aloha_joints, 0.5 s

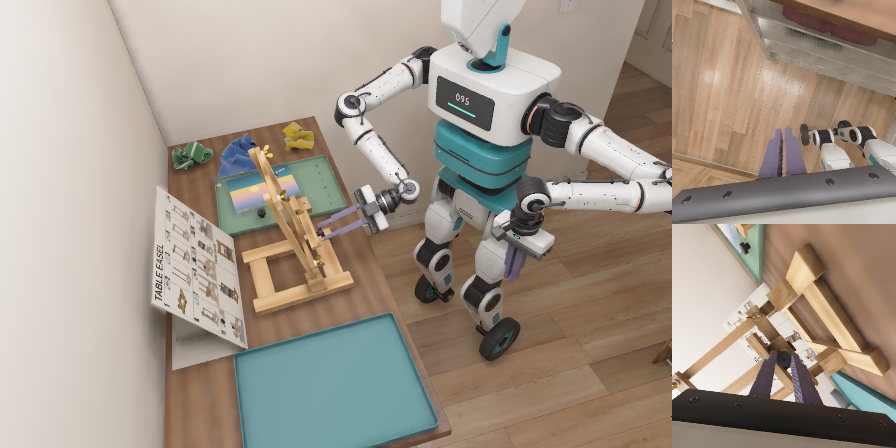R joints 86 2 -117 92 16 -102 -101, 606 -51 131, 92 -31 -22, 9 74 -67, 26. L joints 85 86 -84 127 91 -92 45, 331 366 109, 0 0 -100, 5 -100 0, 6. Torso joints 385. Base. Camera 1069 767 1042, -38 -62 -69, -80 59 -9
[1.490, 1.497, -1.458, 2.219, 1.585, -1.600, 0.777, 0.05, 1.498, 0.042, -2.047, 1.612, 0.272, -1.783, -1.768, 0.20, 0.385, 0.000, 0.000, 0.000]

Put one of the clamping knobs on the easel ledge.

[1.497, 1.497, -1.452, 2.219, 1.593, -1.611, 0.777, 0.06, 1.305, 0.114, -1.826, 1.610, 0.015, -1.814, -1.006, 0.18, 0.382, 0.000, 0.000, 0.000]
